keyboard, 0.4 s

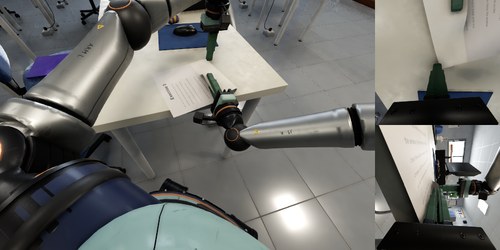R 73 324 404, -23 0 97, 14 -99 3, 2. L 83 329 532, -2 100 1, -97 -1 -26, 0. Camera 1083, 0 83 56, 100 0 0

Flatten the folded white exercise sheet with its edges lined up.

R> x2 L> a3 r15 s3
